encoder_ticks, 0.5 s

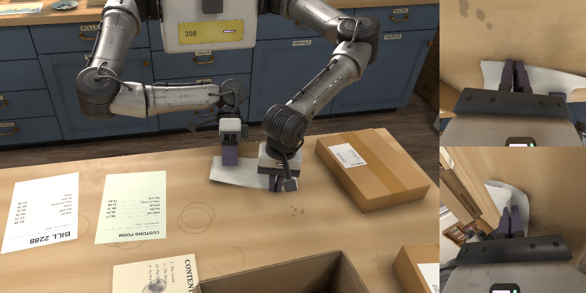R joints 74 19 -97 113 27 -98 15, 511 -26 878, 71 -14 -69, -68 13 -72, 2. L joints 90 17 -107 75 95 -74 -141, 604 68 873, -1 0 -100, -30 -95 0, 7. Torso joints 281. Base. Camera 1201 -194 1503, -76 16 -63, 19 98 1
2891,2265,943,3334,2352,931,2223,2,3076,2240,834,2897,3132,1203,447,7,281,0,0,2048

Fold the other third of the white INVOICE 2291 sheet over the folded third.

2887,2266,941,3334,2354,935,2224,0,3105,2273,856,2918,3142,1168,434,9,280,0,0,2048
